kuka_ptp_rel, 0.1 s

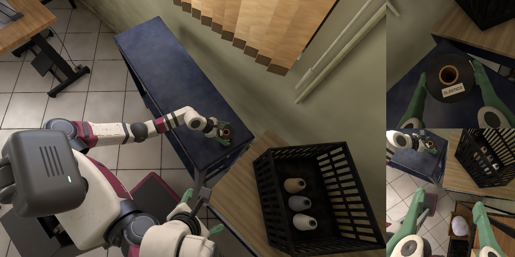R joints 52 122 122 -53 98 44, 251 -285 1341, 43 -5 -90, -7 -100 2, 100. L joints 48 -12 48 -154 50 -39, 593 -133 974, 50 -59 -64, -76 -65 0, 86. Torso joints 839. Camera 240 -269 1915, 26 27 -93, 70 -71 -1

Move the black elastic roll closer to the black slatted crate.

R: PTP_REL {A1 0.01, A2 -0.05, A3 -0.01, A4 -0.03, A5 0.04, A6 0.02}
L: PTP_REL {A1 0.15, A2 -0.04, A3 -0.29, A4 0.01, A5 -0.17, A6 0.01}
L: GRIP(100.0)
